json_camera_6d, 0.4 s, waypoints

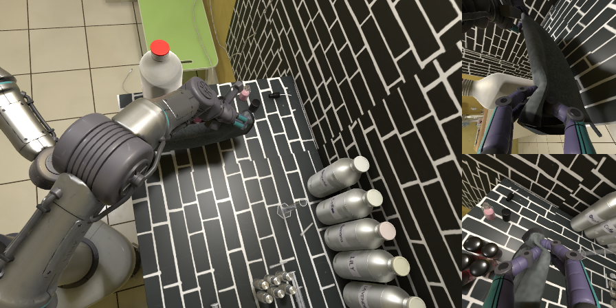R 26 -79 670, 55 10 83, 63 59 -50, 0, tips 0 -3 93, 8 6 96, -8 7 96. L -192 -36 612, 58 -35 73, -24 79 57, 0, tips 0 3 92, 8 -6 95, -8 -5 95. Camera 1545, 19 -33 -92
{"right": {"position": [0.026, -0.079, 0.670], "rotation": [0.540, -0.800, -0.261, 0.635, 0.590, -0.499], "gripper": 0.000, "thumb": [0.000, -0.003, 0.093], "index": [0.008, 0.006, 0.096], "middle": [-0.008, 0.007, 0.096]}, "left": {"position": [-0.192, -0.036, 0.612], "rotation": [0.776, 0.506, -0.377, -0.238, 0.788, 0.568], "gripper": 0.000, "thumb": [0.000, 0.003, 0.092], "index": [0.008, -0.006, 0.095], "middle": [-0.008, -0.005, 0.095]}}

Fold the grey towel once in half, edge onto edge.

{"right": {"position": [0.024, -0.086, 0.672], "rotation": [0.517, -0.819, -0.249, 0.654, 0.566, -0.503], "gripper": 0.000, "thumb": [0.000, 0.009, 0.086], "index": [0.008, -0.007, 0.089], "middle": [-0.008, -0.005, 0.090]}, "left": {"position": [-0.194, -0.042, 0.614], "rotation": [0.774, 0.535, -0.339, -0.253, 0.752, 0.609], "gripper": 0.000, "thumb": [0.000, -0.023, 0.066], "index": [0.008, 0.020, 0.076], "middle": [-0.008, 0.019, 0.077]}}
